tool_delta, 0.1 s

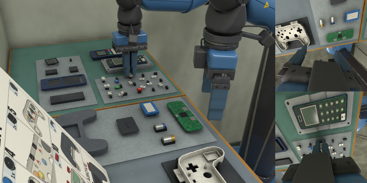R -20 424 833, 0 100 0, 95 0 31, 9. L 159 338 532, 0 100 0, 8 0 100, 94. Camera 448, 1 51 86, 100 -1 0

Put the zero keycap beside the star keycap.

R501500496500500500498 L500500500
